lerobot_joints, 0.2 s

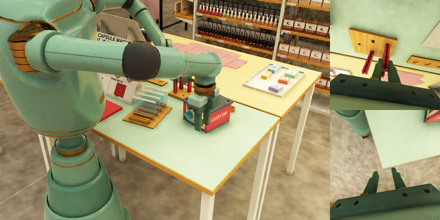R joints 99 24 -114 85 -106 81 -108, 507 -130 222, 0 0 -100, 61 80 0, 37. L joints 82 70 -120 105 62 -69 133, 406 467 101, 25 34 -91, -81 59 -1, 16. Torso joints 415. Base. Camera 437 -1048 831, -5 85 -52, 100 5 0
{"right_j1.pos": 99.4, "right_j2.pos": 24.0, "right_j3.pos": -114.2, "right_j4.pos": 84.7, "right_j5.pos": -105.9, "right_j6.pos": 81.4, "right_j7.pos": -107.7, "right_grip.pos": 33, "left_j1.pos": 81.8, "left_j2.pos": 69.5, "left_j3.pos": -119.8, "left_j4.pos": 104.8, "left_j5.pos": 61.6, "left_j6.pos": -68.7, "left_j7.pos": 132.8, "left_grip.pos": 14, "t1.pos": 415.0, "forward.pos": 0.0, "left.pos": 0.0, "turn_left.pos": 0.0}

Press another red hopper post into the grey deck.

{"right_j1.pos": 99.4, "right_j2.pos": 24.0, "right_j3.pos": -114.2, "right_j4.pos": 84.7, "right_j5.pos": -105.9, "right_j6.pos": 81.4, "right_j7.pos": -107.7, "right_grip.pos": 33, "left_j1.pos": 83.5, "left_j2.pos": 71.1, "left_j3.pos": -119.1, "left_j4.pos": 106.9, "left_j5.pos": 63.5, "left_j6.pos": -71.0, "left_j7.pos": 132.0, "left_grip.pos": 0, "t1.pos": 415.0, "forward.pos": -0.1, "left.pos": 0.1, "turn_left.pos": 0.0}
